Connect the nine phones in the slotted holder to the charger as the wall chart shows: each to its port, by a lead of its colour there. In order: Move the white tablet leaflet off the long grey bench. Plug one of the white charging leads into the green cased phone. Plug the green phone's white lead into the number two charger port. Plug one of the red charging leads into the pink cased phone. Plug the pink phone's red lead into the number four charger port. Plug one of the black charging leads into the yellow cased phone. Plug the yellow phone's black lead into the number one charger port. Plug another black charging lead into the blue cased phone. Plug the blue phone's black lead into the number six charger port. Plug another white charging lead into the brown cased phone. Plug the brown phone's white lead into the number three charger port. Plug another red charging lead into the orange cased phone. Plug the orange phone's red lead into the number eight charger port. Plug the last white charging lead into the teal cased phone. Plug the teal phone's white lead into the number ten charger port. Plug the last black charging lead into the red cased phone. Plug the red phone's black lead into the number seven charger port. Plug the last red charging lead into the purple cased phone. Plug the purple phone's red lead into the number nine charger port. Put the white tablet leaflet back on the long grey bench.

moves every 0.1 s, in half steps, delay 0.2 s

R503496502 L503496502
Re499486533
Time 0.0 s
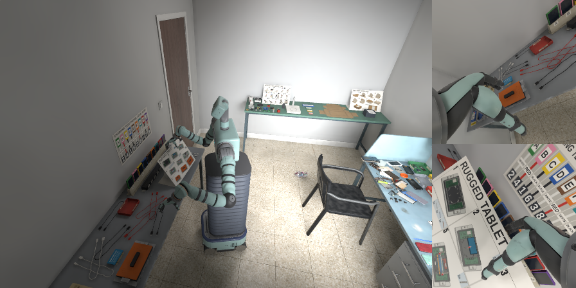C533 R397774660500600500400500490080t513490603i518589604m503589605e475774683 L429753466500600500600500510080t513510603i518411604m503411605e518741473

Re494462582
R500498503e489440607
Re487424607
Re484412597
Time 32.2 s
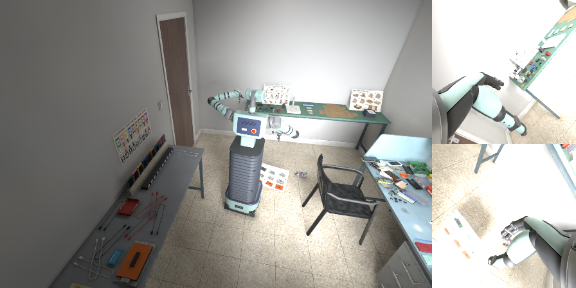C533 R689852805496594466534534588049t512508605i517570606m504570605e703781730 L572736858512594532467535412080t513510603i518411604m503411605e486721815

R498488499e492494501 L498490499e503490500
R498496499
L500496500500500500500
L501494498
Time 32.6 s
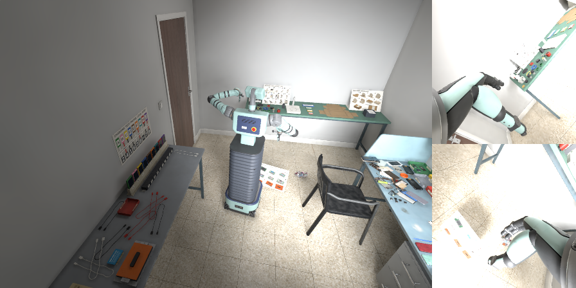C533 R688850804496594465533534588049t512508605i517570606m504570605e700779730 L572734859512594532467534412080t513510603i518411604m503411605e486718815

hold
hold
R498476499503500500500 L498496496
R499454502507500498500 L500500497
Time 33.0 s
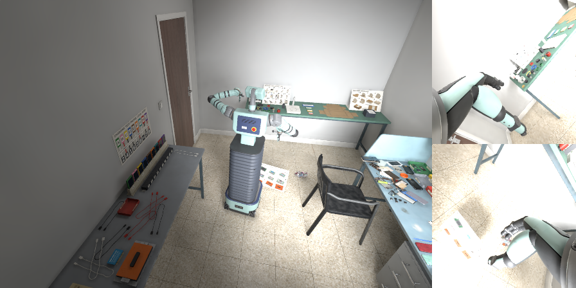C533 R689850804496594466534534588049t512508605i517570606m504570605e701779730 L572734859512594532466534412080t513510603i518411604m503411605e486718815

R498430506512500497500 L500502497
R497408508515500497500 L500504497
R495394506518500497500 L500506497
R495388506519502495500 L500506497
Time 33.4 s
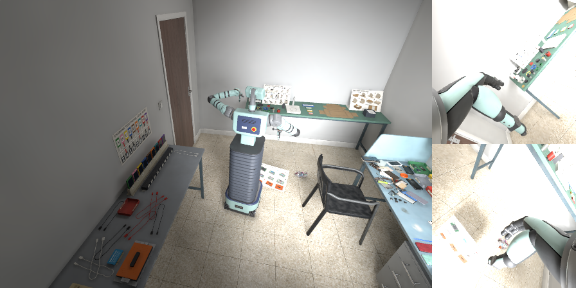C533 R688836806498596474534525591049t512508605i517570606m504570605e705774727 L572735859512594532466534412080t513510603i518411604m503411605e486719815

R495384509519502495500 L500506497
R495384509521500496500 L500508497
R495384509522500495500 L498508499
R495384509519500495500 L500508497
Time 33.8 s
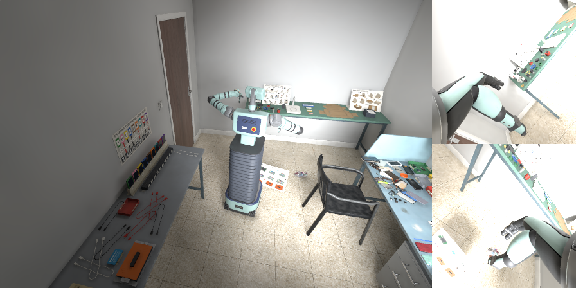C533 R687811809502599490535509593049t512508605i517570606m504570605e711765724 L572738859512594532467534412080t513510603i518411604m503411605e486720815

R495384509519500495500 L500508497
R495384509521500496500 L500508497
R494384508521500496500 L500508497
R494386508521500496500 L500508497
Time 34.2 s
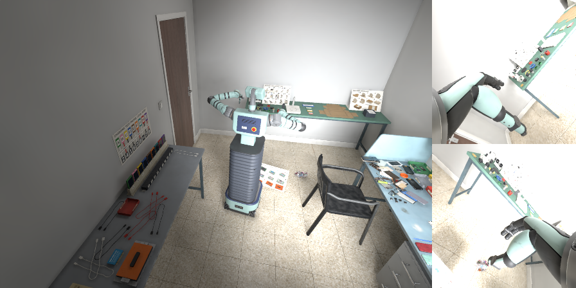C533 R687786812506600506536493593049t512508605i517570606m504570605e715756724 L572741859512594532467534412080t513510603i518411604m503411605e486721815

R495386509521500493500 L501506498
R495388509521500493500 L501506498
R494396508518500497500 L500508497
R495406506518500497500 L500506497
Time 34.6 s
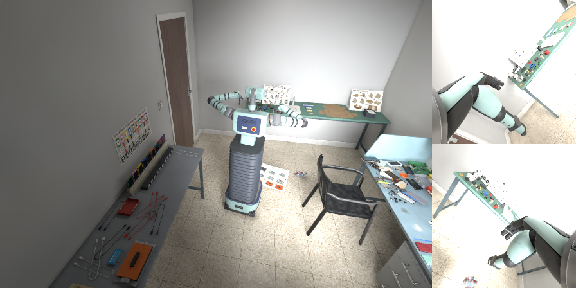C533 R686761814510597521535476591049t512508605i517570606m504570605e717745727 L573743859512594532466534412080t513510603i518411604m503411605e486722815

R496428505515500497500 L498504499
R499450502510500497500 L498502499
R498474499
R498490499
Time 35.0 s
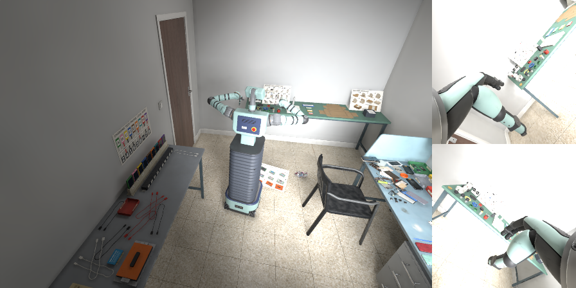C533 R685746816513594531534466588049t512508605i517570606m504570605e717739729 L573745859512594532467534412080t513510603i518411604m503411605e486723815

hold
L500496497
hold
Rt500498500i500503500m500496499
Rt500492501i498509501m500484491
Rt500486500i496515499m501469473
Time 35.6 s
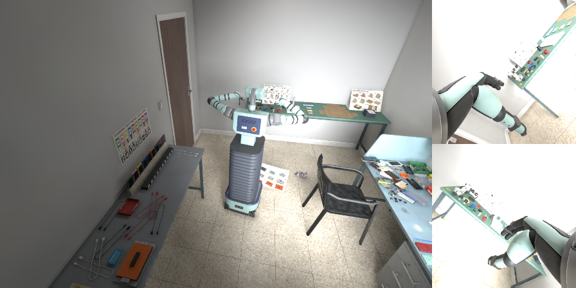C533 R685745816513594532534466588049t512508605i517570606m504570605e717738729 L573745859512594532466534412080t513510603i518411604m503411605e486723815

Rt500485499i496514498m501473466
Rt500489498i497509498m502485469
Rm501496483
hold
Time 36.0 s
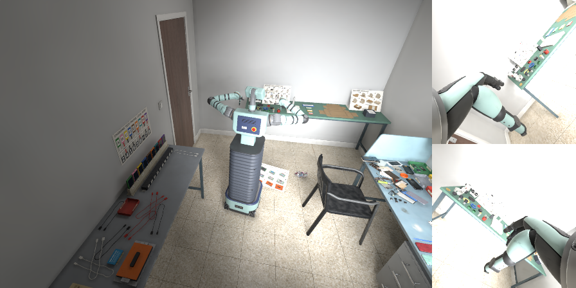C533 R685745816513594532534466588057t512493604i514587605m504539575e717738729 L573745859512594532466534412080t513510603i518411604m503411605e486723815

Rm500500497
Rm500500499 B500500501
B496502508
B489506521
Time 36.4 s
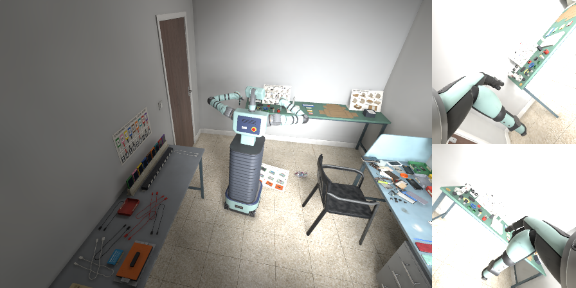C533 R685745816513594532534466588060t512489603i513587604m505537563e717738729 L573745859512594532467534412080t513510603i518411604m503411605e486723815

B481510536
B474513549
B468516559
B464518565
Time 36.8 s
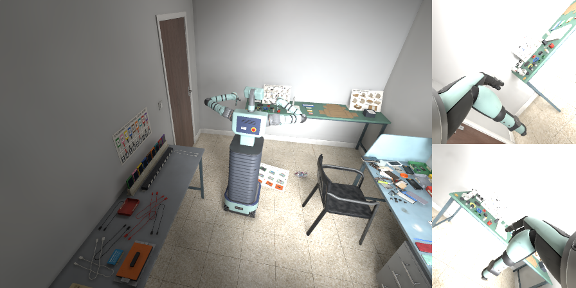C533 R669745821509594533525466591060t512489603i513587604m505537563e710738737 L553745852509594533476534409080t513510603i518411604m503411605e470723798

B462518570
B462518571
B465517567
B468515559
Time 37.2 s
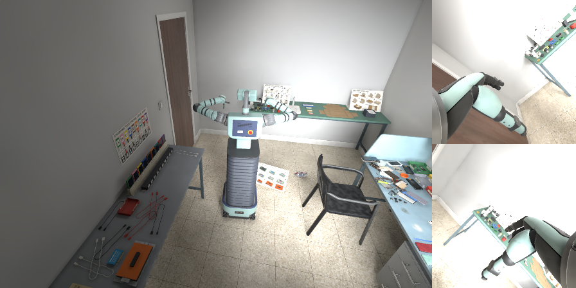C533 R632744823502594534505466594060t512489603i513587604m505537563e691738750 L513745828502594534495534406080t513510603i518411604m503411605e444723760

B473513550
B480510538
B488507524
B495503510
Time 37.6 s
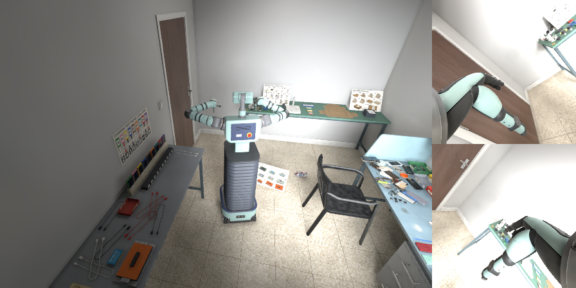C533 R607744819497594534491466593060t512489603i513587604m505537563e676738757 L487744806497594534510535407080t513510603i518411604m503411605e431723729

B496505510
B493511522
L496496492500500500500 B488518536
B483523549
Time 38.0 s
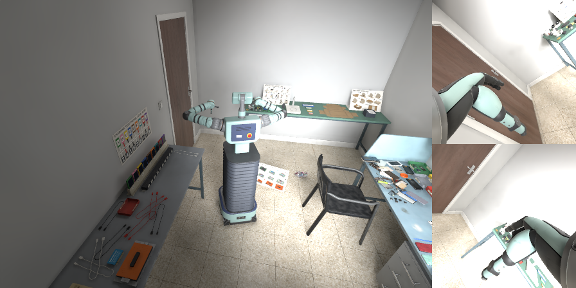C533 R599746821495594533486467593060t512489603i513587604m505537563e669739760 L481745802494594533515534407080t513510603i518411604m503411605e426723719

B479528559
B476532566
B475533570
B476532569
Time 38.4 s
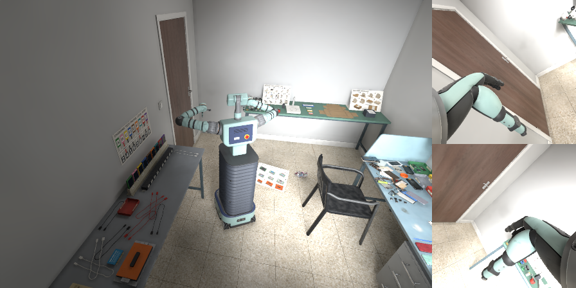C533 R564744813490594533470466589060t512489603i513587604m505537563e645738767 L450745773489594532531534411080t513510603i518411604m503411605e412723684

B477531566
B479528558
B483523548
B488517535
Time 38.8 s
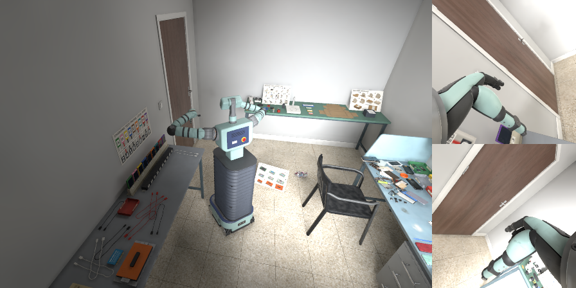C533 R527745799483594530453466581060t512489603i513587604m505537563e616738771 L424745738483594529548534419080t513510603i518411604m503411605e404723643

B493510521
B498505510
B499507512
B499515524
